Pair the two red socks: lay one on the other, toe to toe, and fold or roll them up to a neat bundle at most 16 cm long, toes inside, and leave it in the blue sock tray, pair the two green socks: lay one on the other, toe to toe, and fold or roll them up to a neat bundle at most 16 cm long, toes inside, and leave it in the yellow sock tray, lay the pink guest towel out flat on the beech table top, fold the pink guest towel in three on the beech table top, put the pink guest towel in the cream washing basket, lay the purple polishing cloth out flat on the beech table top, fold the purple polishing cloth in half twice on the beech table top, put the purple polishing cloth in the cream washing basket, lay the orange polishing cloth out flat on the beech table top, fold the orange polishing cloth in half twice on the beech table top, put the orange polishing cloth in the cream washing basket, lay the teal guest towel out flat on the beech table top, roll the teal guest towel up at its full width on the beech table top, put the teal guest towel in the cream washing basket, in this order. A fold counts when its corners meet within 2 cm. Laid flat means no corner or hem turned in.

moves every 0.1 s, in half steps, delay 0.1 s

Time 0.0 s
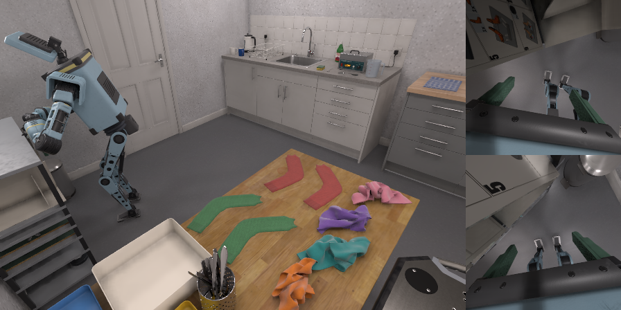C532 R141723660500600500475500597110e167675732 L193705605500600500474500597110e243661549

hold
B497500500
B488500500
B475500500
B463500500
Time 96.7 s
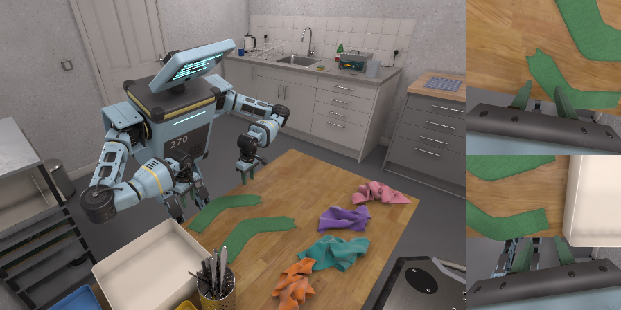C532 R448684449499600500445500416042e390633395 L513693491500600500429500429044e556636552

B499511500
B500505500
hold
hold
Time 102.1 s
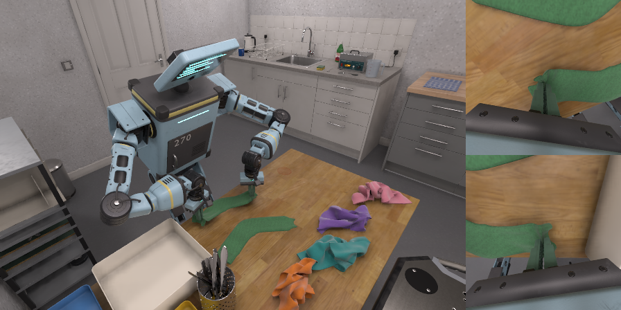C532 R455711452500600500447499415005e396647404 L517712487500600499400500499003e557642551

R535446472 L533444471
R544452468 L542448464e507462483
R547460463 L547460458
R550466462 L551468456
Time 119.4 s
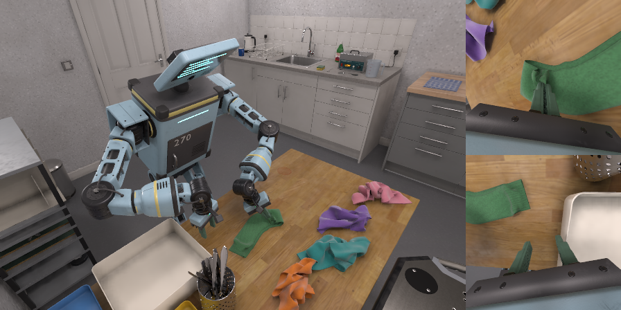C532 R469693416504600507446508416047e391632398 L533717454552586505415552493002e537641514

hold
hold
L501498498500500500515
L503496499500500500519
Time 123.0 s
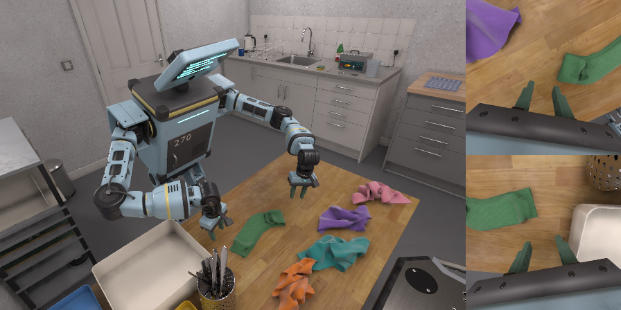C532 R479697416505600508447510416047e400635400 L565699465486599499401486492036e556632540

R559556497501500498500
R554560494e552522521
R543560493501500498500
R533558491
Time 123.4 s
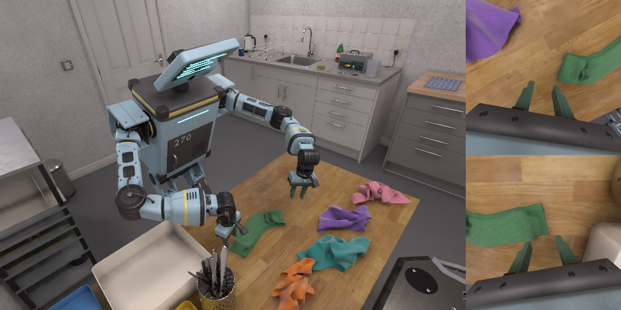C532 R491709416505599509447510416047e413641404 L565699465486599499401486492036e556632540

R520556493501500498500
R511546493
R505526496
R503508499498500499493
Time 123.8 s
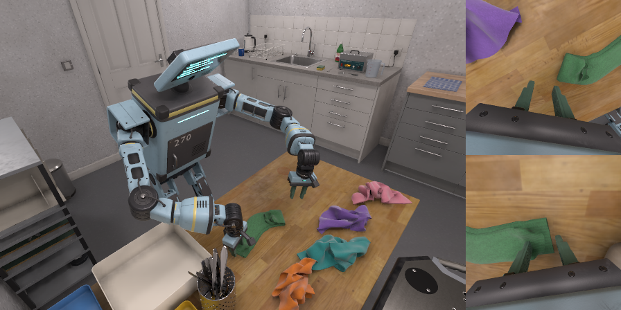C532 R496721414505599510447511416047e419646408 L565699465486599499401486492036e556632540

R502504504
R503504506501500498488
R505504507
R505502507500500500493
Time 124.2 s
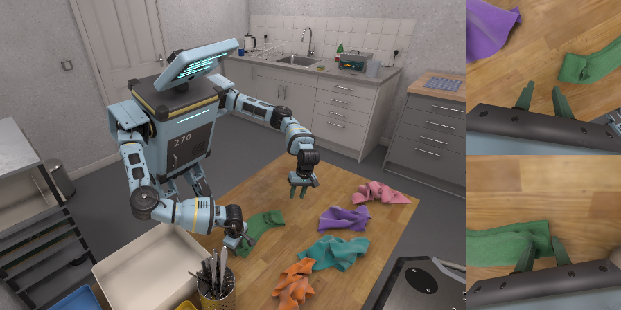C532 R497721414506599510447511416033e419647409 L565699465486599499401486492036e556632540

R506504510
R502504508500500500493
R502504508
R502506508500500500490
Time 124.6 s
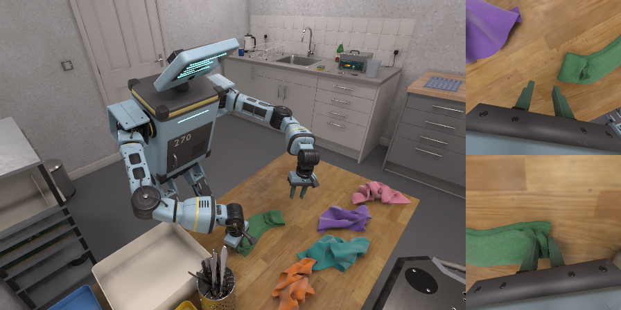C532 R498721416506599510448512416019e420647409 L565699465486599499401486492036e556632540

R503506511502500501490
R500506507501500503497
R502508508
R502508508
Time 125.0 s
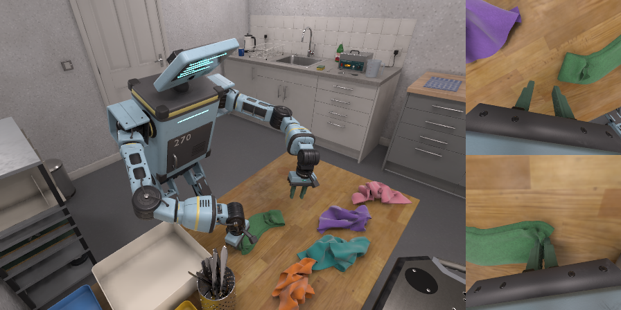C532 R499721418506599510447512416006e421647410 L565699465486599499401486492036e556632540

hold
hold
R499508502500500500490
hold
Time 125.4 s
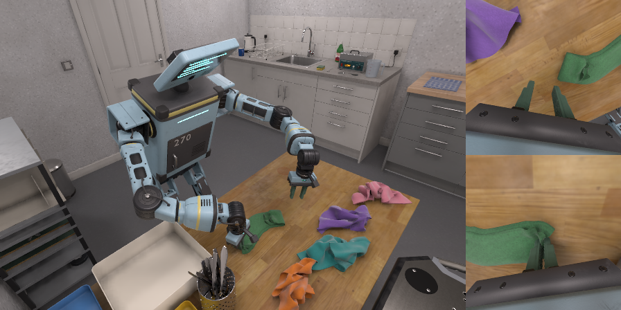C532 R500721418506599510448512416006e422647410 L565699465486599499401486492036e556632540

hold
hold
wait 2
R500490504492500507500
R501472510485500510500
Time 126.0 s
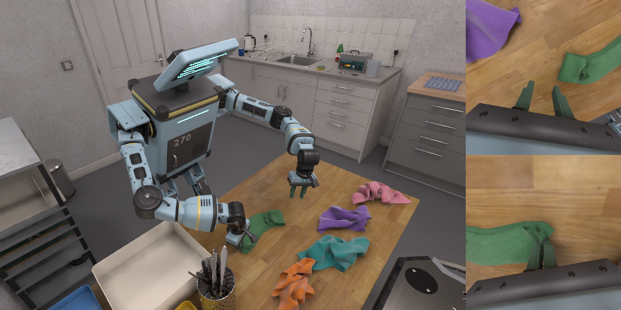C532 R500721418507599510448512416005e421647410 L565699465486599499401486492036e556632540

R508460514482500511500
R512460519481500512500e538470506
R517466526481500512500
R521470531482500511500
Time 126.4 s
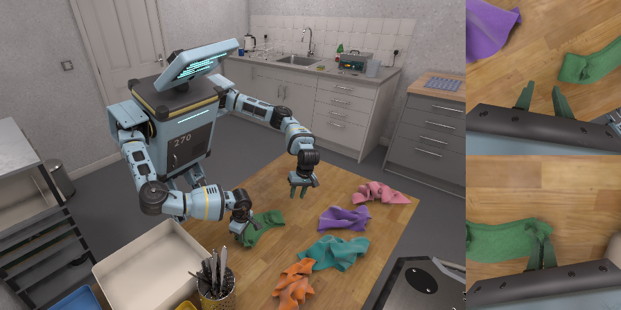C532 R502713422498600496447496415005e427643411 L565699465486599499401486492036e556632540

R524478535482500511500
R524484535484500512500
R515492522
R507496508496500502500
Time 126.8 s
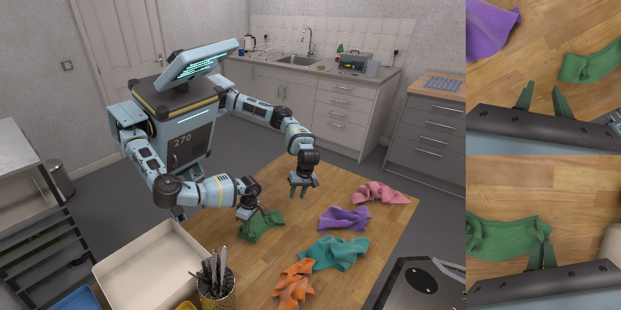C532 R506709429490598485448482416004e438640416 L565699465486599499401486492036e556632540

hold
hold
hold
R510502515496500502500
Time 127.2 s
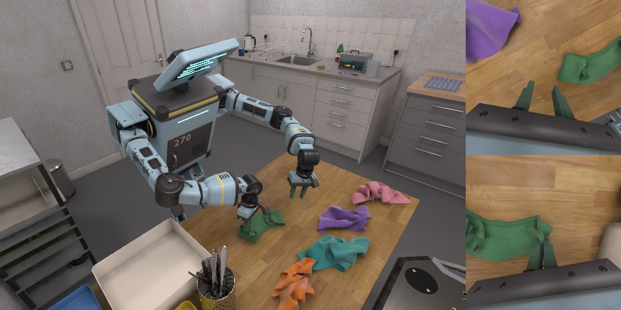C532 R507709429490598484448481416004e439640417 L565699465486599499401486492036e556632540

R519504532493500505500
R524510539489500507500
R521514535486500508500
R517520531483500509500
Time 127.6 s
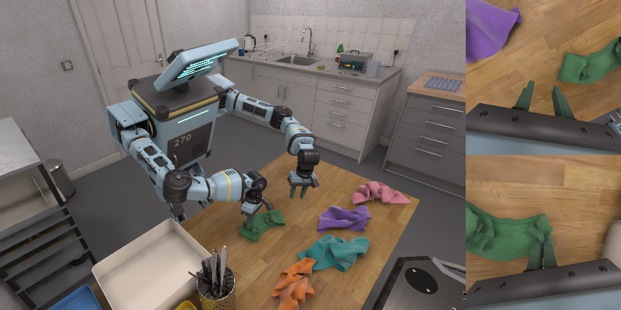C532 R510710435487597480449476417004e445640422 L565699465486599499401486492036e556632540

R511526525483500509500
R508530518485500510500
R504532509486500508500
R502520504491500504500
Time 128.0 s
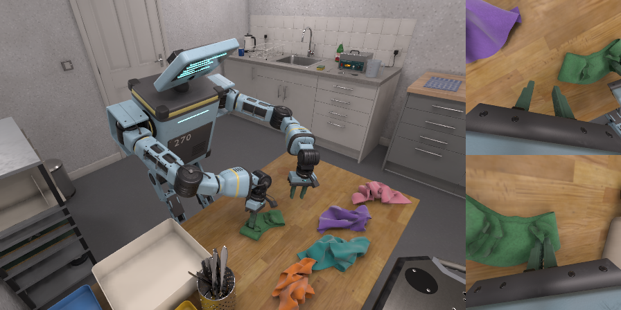C532 R513716440479592468451462422004e453643433 L565699465486599499401486492036e556632540

hold
hold
hold
R502500504503500499515
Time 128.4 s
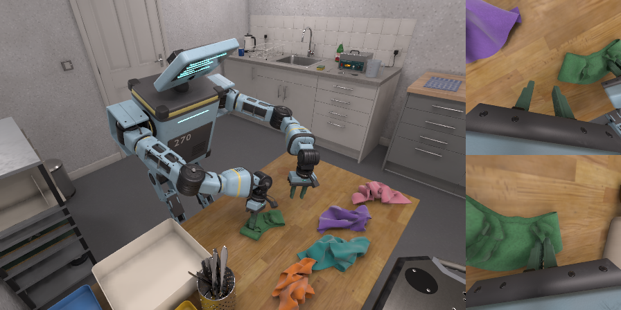C532 R513718441479591465452459423004e455644436 L565699465486599499401486492036e556632540

R504500505506500497520e500494493
R504500505507500495500
R502496504509500496500
R506496510511500493500
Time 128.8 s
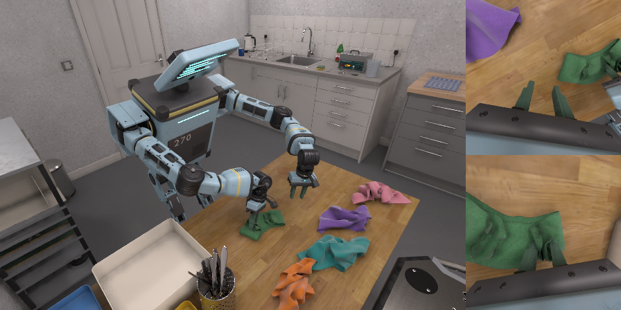C532 R514717442481593469451463421024e455643435 L565699465486599499401486492036e556633540

R510496515512500491500
R511498518514500492500
R511498518514500492500
R511500518514500492500
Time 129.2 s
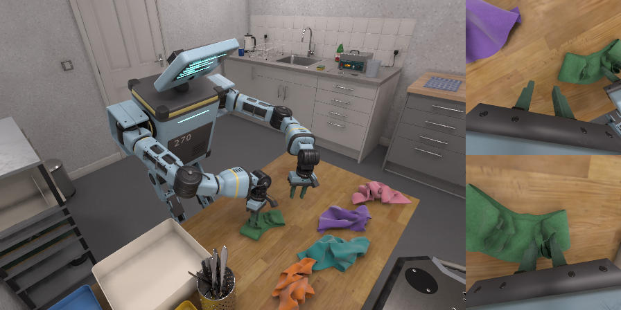C532 R516717445486597478449474418024e453644432 L565699465486599499401486492036e557633540

R509496517513500494503
R506480510510500494500
R501464503508500493504
R492454493508500493500
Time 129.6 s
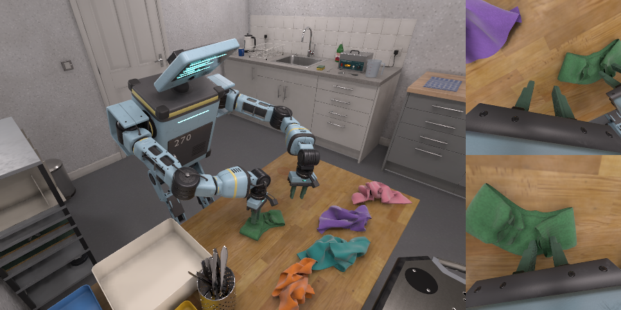C532 R517714447491599486448484416031e451644430 L565699465486599499401486492036e557633540

R481450485507500495503
R469448478509500496500e462474450
R459452472509500496504
R449458461507500495500
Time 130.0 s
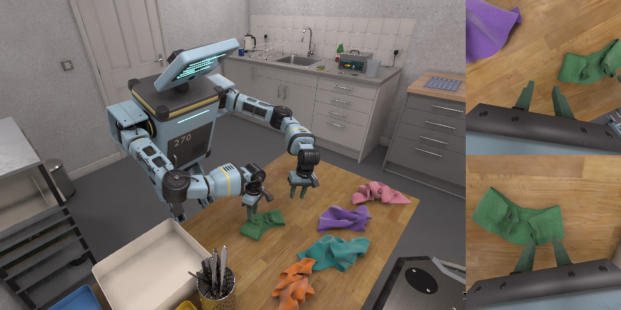C532 R512703444495600492447491415038e445640421 L565699465486599499401486492036e556632540

R439464453507500495503
R431472451509500496500
R430478453508500498504
R429484452508500498500
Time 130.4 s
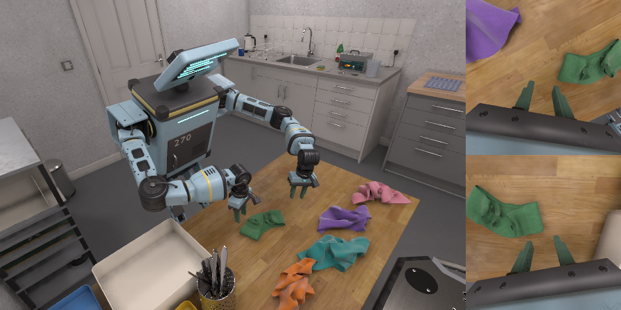C532 R499696434499600498447498415045e429637409 L565699465486599499401486492036e556632540

R430488450509500496503e413488463
R432492454507500495500
R436492458507500495504
R442496464509500496500
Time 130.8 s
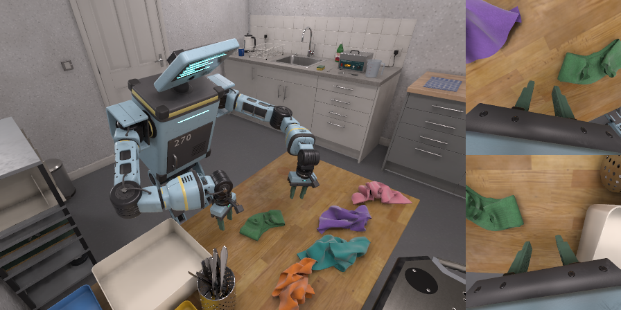C532 R484693424503600504447505415052e410635401 L565699465486599499401486492036e556633540

R446498469509500496503
R453500473507500495500
R461500480506500497500
R477500487
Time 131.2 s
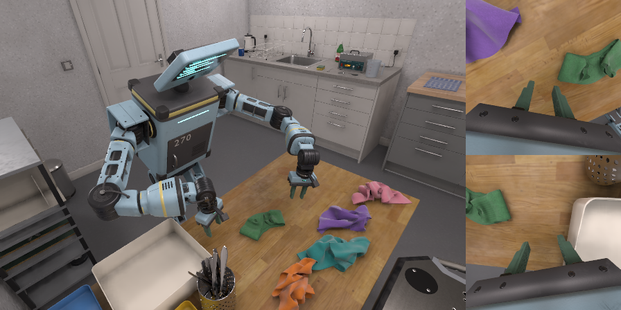C532 R473693418506599510448512416055e395634399 L565699465486599499401486492036e557633540

R493500496503500499500
hold
hold
R490500497 L488506493
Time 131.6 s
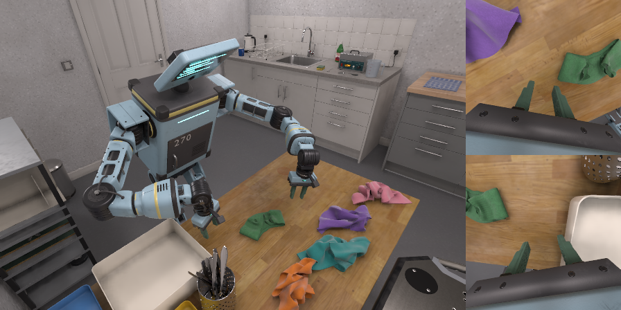C532 R471692416507599512448514416055e391634399 L565699465486599499401486492036e556633540

R478498494 L475514488501500503500
R468496491 L464522482500502504500
R462494490 L460526477500502504500
R458494489 L457530475500502504500
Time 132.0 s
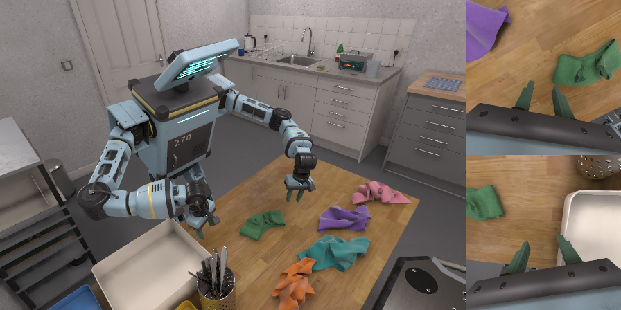C532 R466692415507599512448514416055e387633399 L560702462484599499402484492036e555634538

R454492487e455480502 L456536477500500504500
R453492489 L456542479499500506500
R453490489 L461546480499502506500
R457494491 L470550485500502504500
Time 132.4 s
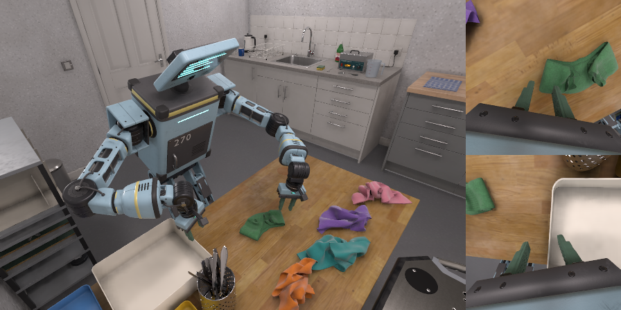C532 R456690413507599511448513416055e377630399 L551710457480598499402480493036e551639532

R461492491 L479546488500500504500
R466494492 L487542495500500504500e486516485
R472496493 L494534499498502503500
R484498495 L499520502
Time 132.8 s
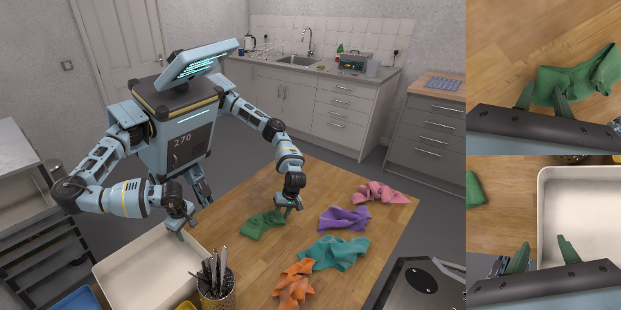C532 R448689411507599511448513416055e368627401 L546720455477597499403476494036e547644528

R496498500 L500508500500500500495
L498502499
L494502499500500500490
L494502499500500500490
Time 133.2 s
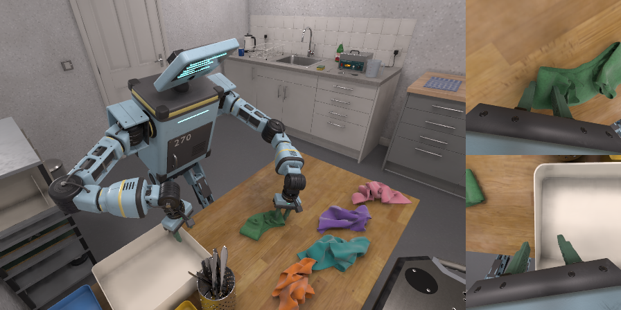C532 R447688411507599512448514416055e366627401 L546722455476597499403476494024e546645528

L496502500500500500497
L493504500
L493504500500500500492
L493504500
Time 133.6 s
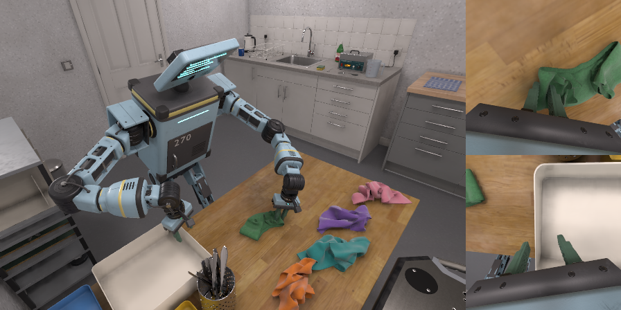C532 R447688411507599512448513416055e367627401 L544722455476597498403476494012e546645528

L493506500500500500497
L493506500
L493506500
hold
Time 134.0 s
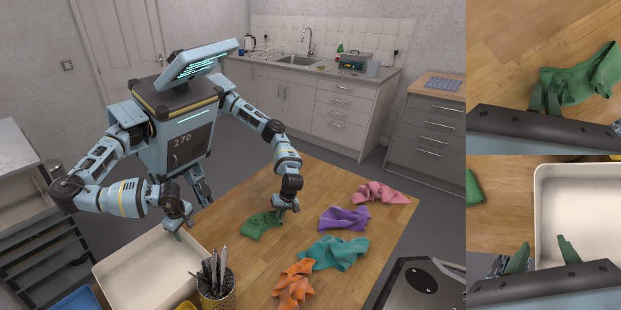C532 R447688411507599512448513416055e367627401 L543722455476597498403476494008e546646528

hold
L497506501
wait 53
L495488501501490494500
L491470499502482489500
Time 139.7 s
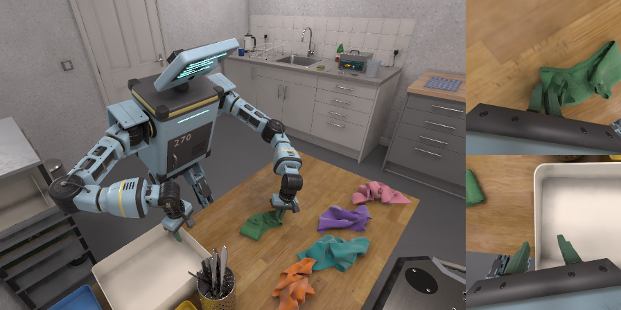C532 R447688411507599512448513416055e367627401 L543722455476597498403476493008e546646528

L489460496503478488495
L485460494503476488500
L481462489504476486500
L476464486504478486500
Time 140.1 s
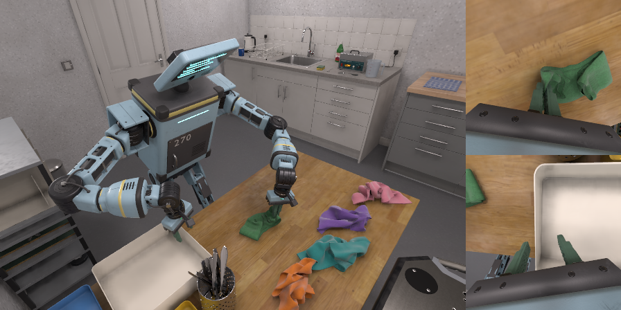C532 R447688411507599512448513416055e366627401 L540713454486599496404486477005e549642530

L469466482504478489500e495476476
L466470478504476489500
L464474479507476488500
L460478477507478488500
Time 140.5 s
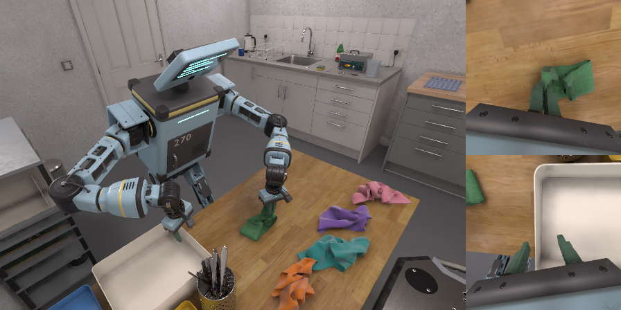C532 R447688411507599512448513416055e366627401 L533706450496600498408496461005e548638526

L461482475507478488500
L459490474507476488500
L459498474507476488500
L459504474507478488500
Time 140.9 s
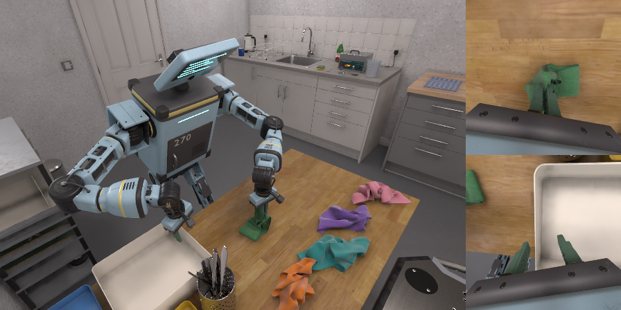C532 R447688411507599512448513416055e367627401 L525703444505600504416506446005e542636517

L462508478507478488500
L463514481509476489500
L469520482509476489500
L472524484509478489500
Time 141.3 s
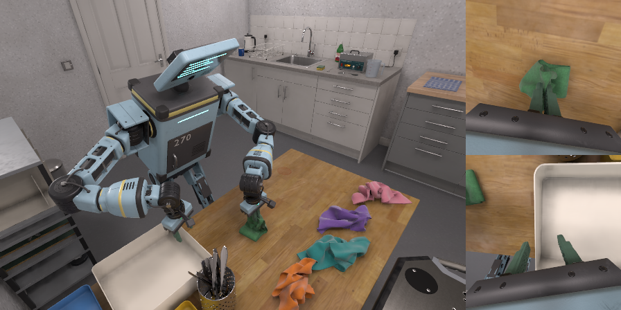C532 R447688411507599512448513416055e367627401 L517705440512599511428516433005e532637507

L478530485509478492500
L483534490509476492500
L488538493509476492500
L491536495509478492500
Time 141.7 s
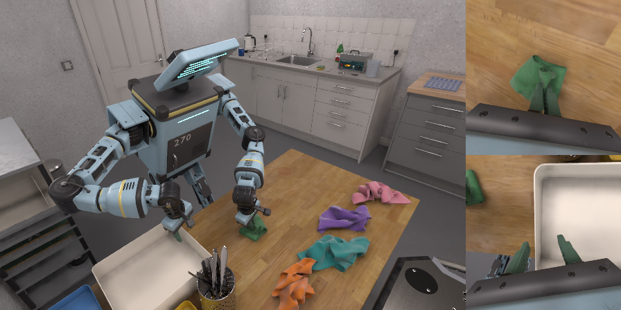C532 R447688411507599512448513416055e367627401 L513711437515597520439525425005e519639499

L497524498507488495500
L498508499
hold
hold
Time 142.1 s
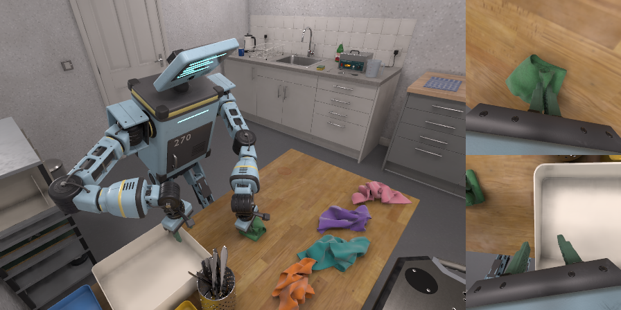C532 R447688411507599512448513416055e367627401 L511716436517595526448531421005e508641495

L498502499496498502515
L496502495494498503512
L498500496493500505500
L496500495493500505509
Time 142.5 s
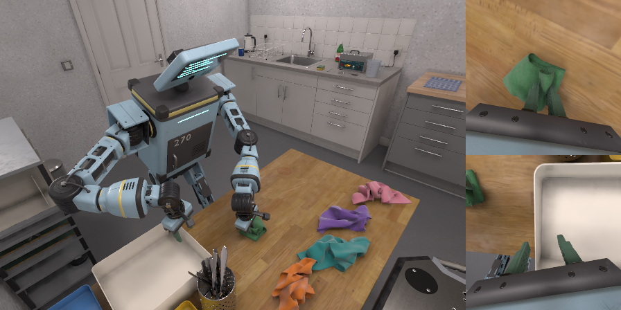C532 R447688411507599512448513416055e367627401 L511716436515596523448528419017e510641496

L496500495492500507500
L494502494492500507500e521498508
L492502491492500507500
L488500484490500506500
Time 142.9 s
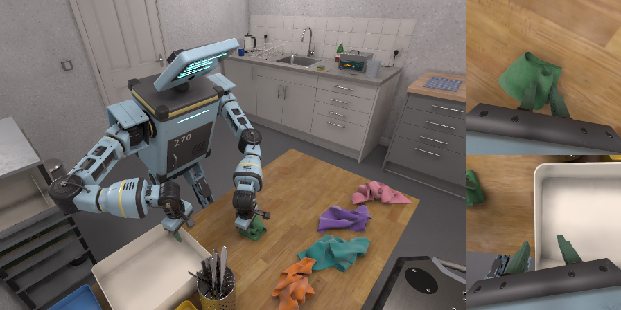C532 R447689411507599512448513416055e367627401 L510716435511598517447520418026e515642498

L486500480489500507500
L488502481489500507500
L489502480489500507500
L489496480490500506504
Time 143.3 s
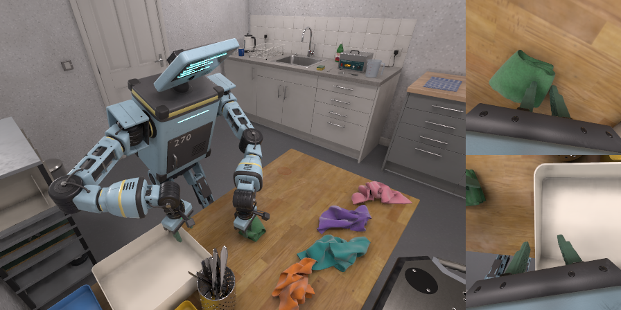C532 R447688411507599512448513416055e366627401 L507716431506599509446511417026e516642499

L493482489494502503500
L499464502496504502500
L506452513499504502500
L509448521499506502500
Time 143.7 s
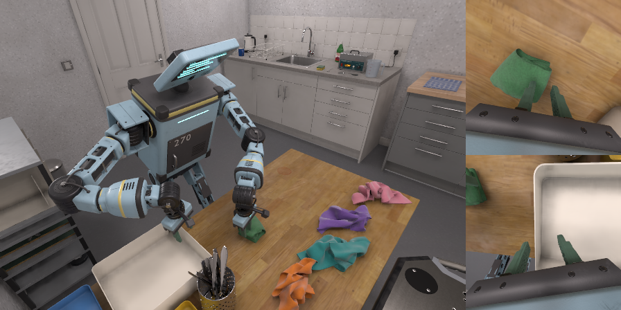C532 R447688411507599512448514416055e366627401 L506711429503600505444506417030e519641500

L512450535499506502500e557476529
L518452545499504502500
L525458556499504502505
L530462564499506502504
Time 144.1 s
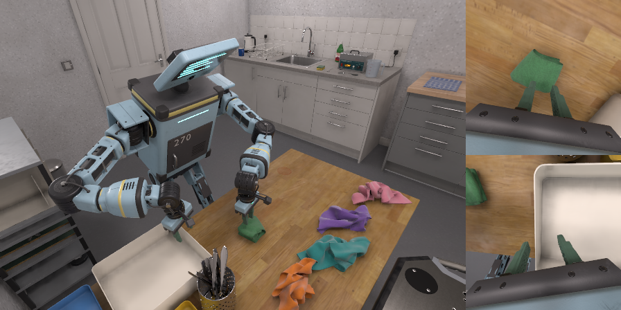C532 R447688411507599512448514416055e366627401 L509700437503600503441504419030e531636506

L534466568
L534472573502504501500
L537478579502506501500e558488571
L538482582499506502504
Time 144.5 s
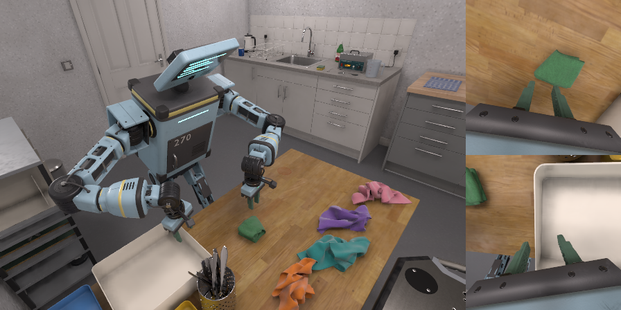C532 R447689411507599512448514416055e366627401 L516694452502600503438504422034e544634519

L540486583499504502500
L540488579501504503504
L539492576501506503500
L538494575500506500500e531488578
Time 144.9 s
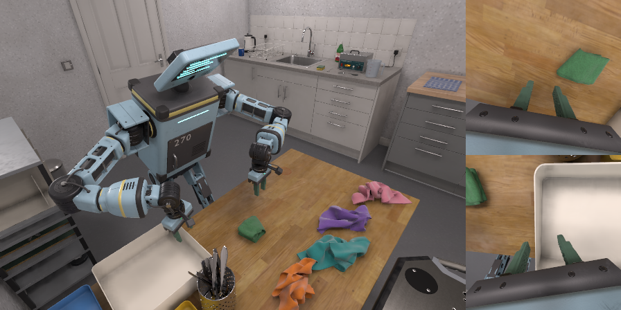C532 R447688411507599512448514416055e366627401 L525690470501600502435502424039e555633537

L536496569500504500500
L534498561499504502504
L531500557501506503500
L528500551499506502500
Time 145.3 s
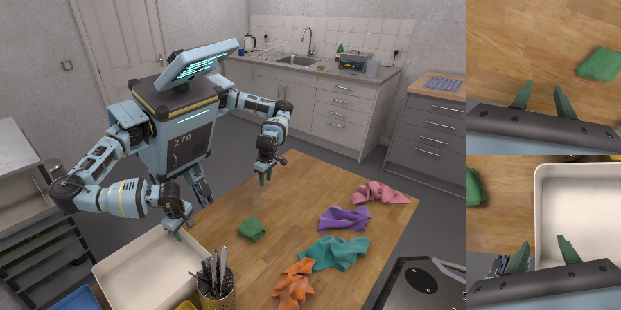C532 R447688411507599512448514416055e366627401 L532690482501600500432501426043e561631553

L523500544499504502500
L520500537500504500500
L512500523
L502500508500502500504
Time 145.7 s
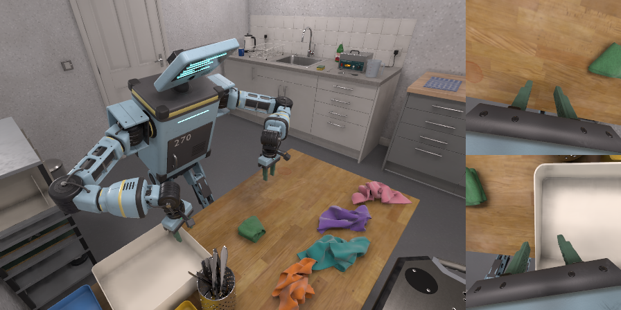C532 R447688411507599512448514416055e366627401 L537690493500600500429500429043e562630565

L500500500
hold
hold
hold
R518502506501502498500
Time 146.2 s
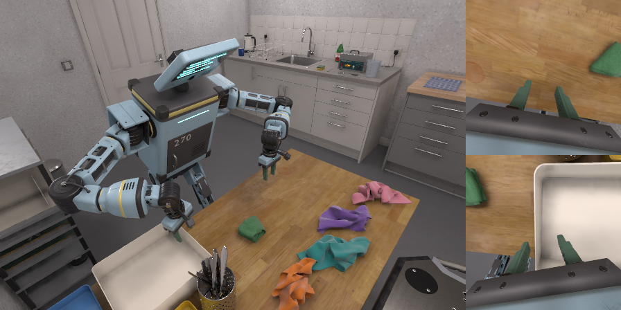C532 R447688411507599512448513416055e366627401 L537690493500600500429500430047e562630566

R536502509504504498500 L500500500500500500503
R550504513506504497500
R555506516505504496500 L500500500500500500494
R562508520505504496500
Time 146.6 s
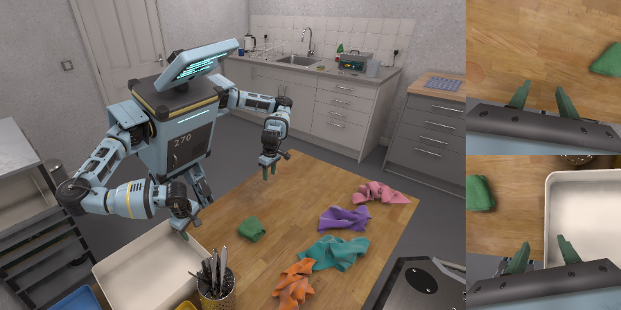C532 R455689413509599515446517417055e372629400 L537690493500600500429500430050e562630566

R569508521505504496500
R575510522505504496500e569514496
R578512524505502496500
R580514525505502496500
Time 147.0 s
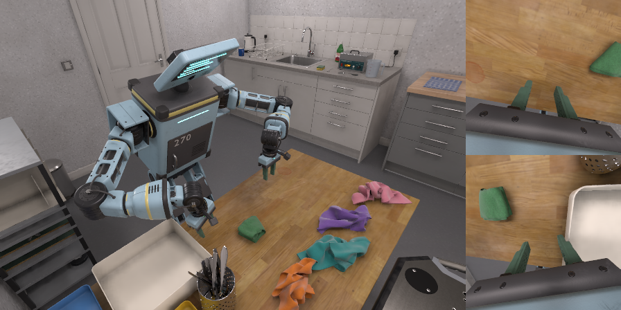C532 R470691417512598518444521420055e385633399 L537689493500600500429500430044e562630566

R579520527505504496500
R579526527505504496500
R579534527505504496500
R571542525505504496500
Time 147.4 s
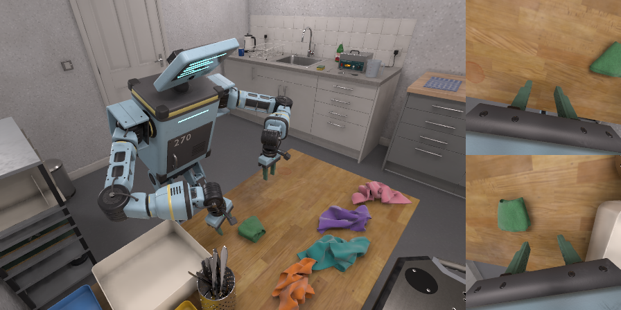C532 R485695422515597521443525422055e401638401 L537690493500600500429500430044e562629566

R562548524505504496500
R553552524505504496500e547524523
R543554522503504495500
R531554518503504495500
